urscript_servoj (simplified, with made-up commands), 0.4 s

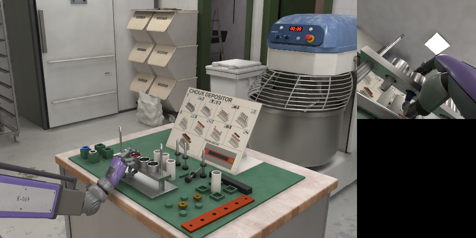R joints -30 59 128 -152 -69 153, 712 270 983, 99 -1 -11, 11 0 99, 65, tips 15 8 122, 24 87 123, 6 89 122, -9 31 78, -19 32 70. Torso joints 712. Base. Camera -36 -784 1550, 65 70 -30, 74 -68 0
servoj([-0.5177, 1.0214, 0.128, -2.6579, -1.2007, 2.6650])
rq_move(77)
set_thumb([0.015, 0.008, 0.122])
set_index([0.024, 0.087, 0.123])
set_middle([0.006, 0.089, 0.122])
set_ring([-0.009, 0.031, 0.078])
set_little([-0.019, 0.032, 0.070])
set_torso([0.712])
set_base([0.000, 0.000, 0.0000])

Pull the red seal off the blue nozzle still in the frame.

servoj([-0.5150, 1.0137, 0.134, -2.6928, -1.2630, 2.6812])
rq_move(113)
set_thumb([0.015, 0.012, 0.122])
set_index([0.024, 0.080, 0.123])
set_middle([0.006, 0.079, 0.123])
set_little([-0.018, 0.032, 0.071])
set_base([0.000, 0.000, 0.0004])
